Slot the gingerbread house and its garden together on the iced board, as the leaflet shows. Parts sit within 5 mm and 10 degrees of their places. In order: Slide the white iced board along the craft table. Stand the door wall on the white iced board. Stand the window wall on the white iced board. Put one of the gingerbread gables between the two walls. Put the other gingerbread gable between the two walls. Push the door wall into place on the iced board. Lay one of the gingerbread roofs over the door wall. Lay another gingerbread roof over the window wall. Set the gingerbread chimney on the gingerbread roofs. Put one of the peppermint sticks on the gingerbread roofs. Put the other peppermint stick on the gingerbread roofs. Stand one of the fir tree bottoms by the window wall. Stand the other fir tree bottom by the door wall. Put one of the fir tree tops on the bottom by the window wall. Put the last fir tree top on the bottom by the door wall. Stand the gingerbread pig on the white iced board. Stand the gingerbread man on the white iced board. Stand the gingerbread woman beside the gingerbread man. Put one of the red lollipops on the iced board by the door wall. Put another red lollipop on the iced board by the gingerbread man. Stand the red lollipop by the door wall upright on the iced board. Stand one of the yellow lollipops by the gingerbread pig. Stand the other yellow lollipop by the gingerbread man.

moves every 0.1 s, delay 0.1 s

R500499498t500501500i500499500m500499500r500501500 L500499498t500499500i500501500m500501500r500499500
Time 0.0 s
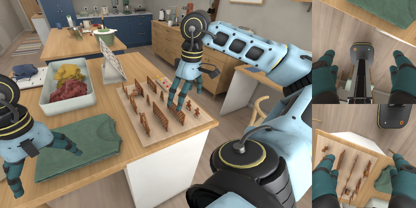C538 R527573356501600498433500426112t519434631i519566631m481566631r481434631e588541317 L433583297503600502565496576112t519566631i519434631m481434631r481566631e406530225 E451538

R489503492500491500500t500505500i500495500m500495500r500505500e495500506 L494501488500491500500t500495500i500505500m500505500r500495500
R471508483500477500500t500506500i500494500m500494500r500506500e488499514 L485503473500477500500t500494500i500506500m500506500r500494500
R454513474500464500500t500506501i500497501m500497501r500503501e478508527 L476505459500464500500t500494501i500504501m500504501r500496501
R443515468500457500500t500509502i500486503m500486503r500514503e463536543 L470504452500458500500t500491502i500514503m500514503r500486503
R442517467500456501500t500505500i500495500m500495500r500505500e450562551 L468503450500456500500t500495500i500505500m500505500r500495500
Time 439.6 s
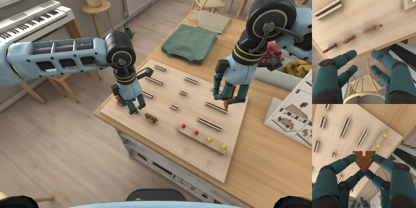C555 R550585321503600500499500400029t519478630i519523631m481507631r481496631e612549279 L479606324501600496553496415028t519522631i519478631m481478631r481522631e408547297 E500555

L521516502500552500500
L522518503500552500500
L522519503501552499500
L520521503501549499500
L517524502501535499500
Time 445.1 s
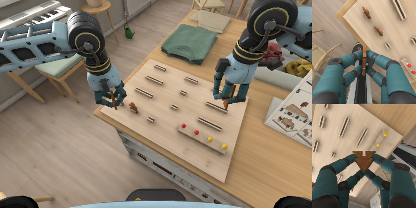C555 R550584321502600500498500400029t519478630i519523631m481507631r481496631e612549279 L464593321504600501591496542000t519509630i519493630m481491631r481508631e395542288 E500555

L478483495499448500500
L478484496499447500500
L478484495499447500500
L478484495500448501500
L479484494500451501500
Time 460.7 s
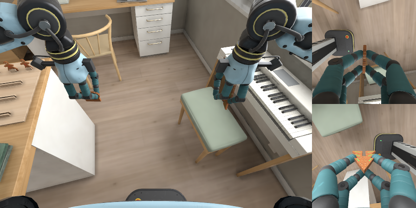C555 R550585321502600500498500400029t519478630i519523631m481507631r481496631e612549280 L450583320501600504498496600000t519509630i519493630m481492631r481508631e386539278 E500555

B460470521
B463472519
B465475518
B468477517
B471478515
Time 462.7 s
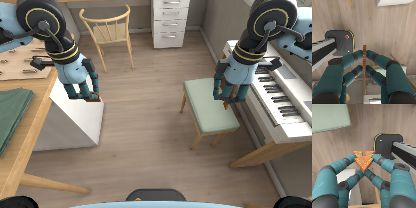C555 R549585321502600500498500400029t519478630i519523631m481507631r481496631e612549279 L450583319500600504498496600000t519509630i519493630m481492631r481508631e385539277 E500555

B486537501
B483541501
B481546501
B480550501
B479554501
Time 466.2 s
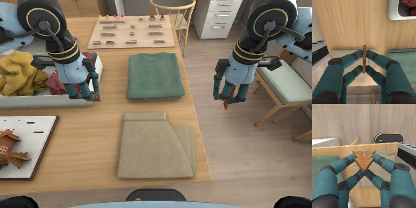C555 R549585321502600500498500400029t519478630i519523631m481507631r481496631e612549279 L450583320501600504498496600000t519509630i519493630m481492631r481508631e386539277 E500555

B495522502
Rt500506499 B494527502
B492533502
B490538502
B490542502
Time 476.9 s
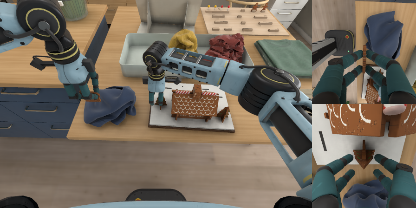C555 R501625349503600500492500400041t519471631i519528631m481529631r481472631e564564303 L450583319501600504498497600000t519509630i519492630m481492631r481508631e387539277 E500555

R523449487500499500500t500500501i500500501m500499500r500501500
R536456480499498500500t500504499i500495499m500494499r500505499
R547464475499498500500t500501500i500500501m500499500r500500501
R553468472499498500500m500501500
R555470471499498500500i500500501m500500501
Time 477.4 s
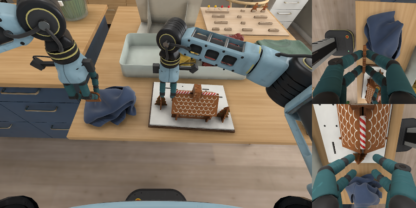C555 R513606343503600501493501400035t519475631i519525631m481524631r481476631e577556302 L450583319501600504498497600000t519509630i519492630m481492631r481508631e387539277 E500555

R555470471498498500500t500504499i500494499m500494499r500506499
R554470470498498500500t500501500i500498500m500499500r500502500
R553471469498498500500t500504499i500493498m500495498r500507498
R551471469498498500500t500499500i500499500m500501500r500500501
R551472470498498500500t500502500i500495499m500495499r500505499
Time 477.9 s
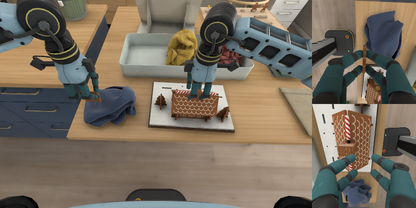C555 R535593331501600501496501400028t519477630i519521631m481521630r481479631e599552292 L450583319501600503498497600000t519509630i519492630m481492631r481508631e386539277 E500555

R549473472499498499500t500500501i500502501m500502501r500498501
R536481479499498499500r500498500
Rm500503501
hold
hold
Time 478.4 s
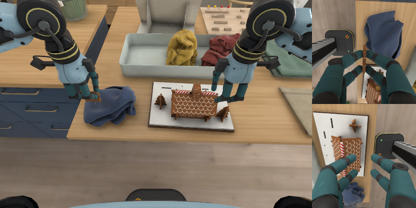C555 R550585323501600500499500400029t519477631i519522631m481522631r481478631e612550280 L450583320501600504498496600000t519509630i519492630m481492631r481508631e386539278 E500555

hold
hold
hold
hold
hold
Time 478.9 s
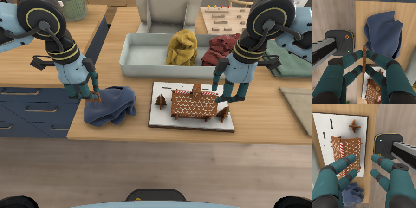C555 R550585322502600499499499400029t519477631i519522631m481522631r481478631e612549280 L450583319501600504498496600000t519509630i519492630m481492631r481508631e386539277 E500555

hold
B502499500
B510494499
R500500499 B521486498
B531478498
B540471497
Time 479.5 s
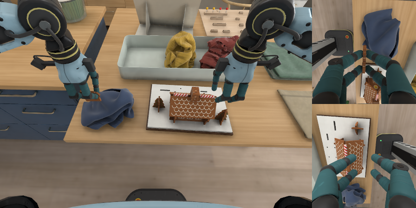C555 R550584323502600500499500400029t519477631i519522631m481522631r481478631e613550280 L451583320501600504498496600000t519509630i519492630m481492631r481508631e387539278 E500555

B547466496
B551464496
B552463496
B551464496
B547466496
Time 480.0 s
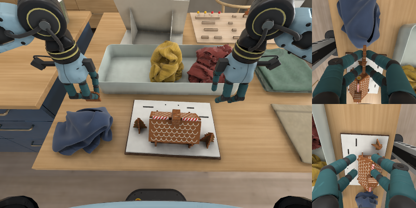C555 R550585322502600499499499400029t519477631i519522631m481522631r481478631e610549277 L450583319501600503498497600000t519509630i519492630m481492631r481508631e384539274 E500555

B541471497
B533476497
B524483498
B513491499
hold
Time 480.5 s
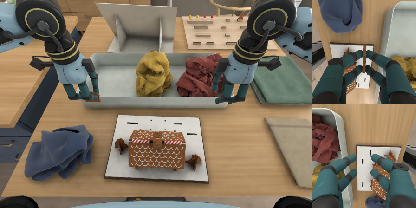C555 R550585322502600499499499400029t519477631i519522631m481522631r481478631e611549277 L450583319500600503498497600000t519509630i519492630m481492631r481508631e385538275 E500555

Lm500519489r500483492
hold
hold
hold
hold
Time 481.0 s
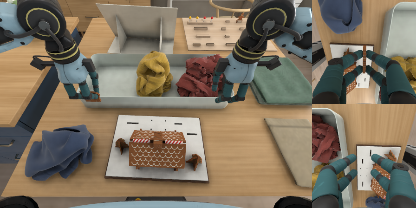C555 R550585323502600499499499400029t519477631i519522631m481522631r481478631e613549280 L450583320501600504498496600000t519509630i519492630m481492630r481508631e387539278 E500555

hold
hold
L511516501495500498500
L522534505490500497500
L530548507486500495500
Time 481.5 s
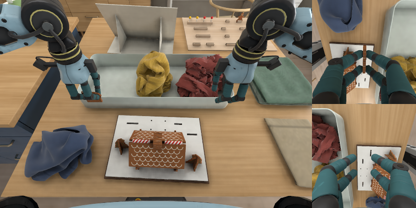C555 R550585322502600500499500400029t519477631i519522631m481522631r481478631e613549280 L452585320502600501498499600000t519509630i519492630m481492630r481508631e387539279 E500555

L532552507486500495500
L533553506486500494500
L533552505486500494500
L533551506487500495500
L531550506488500495500
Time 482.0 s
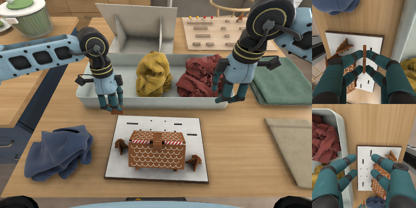C555 R550585322502600499499499400029t519477631i519522631m481522631r481478631e612549280 L465607323509597479499521598000t519509630i519492630m481492630r481508631e397547290 E500555

L526546505
L520540503
L512527501500500499500
hold
hold
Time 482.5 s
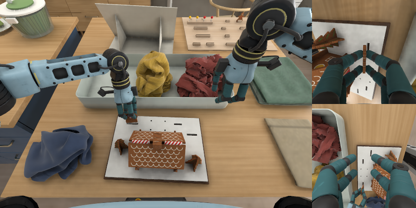C555 R550585322502600499499499400029t519477631i519522631m481522631r481478631e612549279 L474624325512595470500530595000t519509630i519492630m481492630r481508631e408557297 E500555

hold
hold
L499502500
L499504500500500501500
L499506501500500502500
L499506501
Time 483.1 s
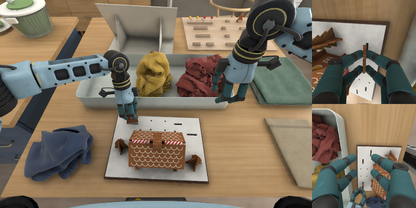C555 R550585322502600499499499400029t519477631i519522631m481522631r481478631e612549279 L475625325512595470500530595000t519509630i519492630m481492630r481509631e409558297 E500555

L499506501m500518491r500482491
L499506501501500501500
hold
L499503500
L499501499504500500500e500496501
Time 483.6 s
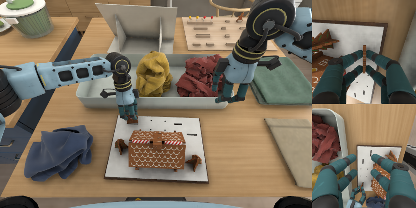C555 R550585322502600499499499400029t519477631i519522631m481522631r481478631e612549279 L474628326510595471500530596000t519509630i519492630m481492630r481508631e410559298 E500555

L499500498508500500500
L499499495514500499500
L498500492518500499500
L496500490521500499500
L495500488521500500500
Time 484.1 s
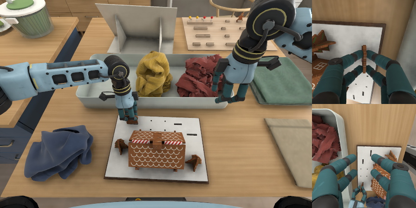C555 R550585322502600499499499400029t519477631i519522631m481522631r481478631e612549279 L474628325510598484500517599000t519509630i519492630m481492630r481509631e406556296 E500555

L498500490516500504500
L501502493510500509500
L504504497505500512500
L505505498502500513500
L504505499
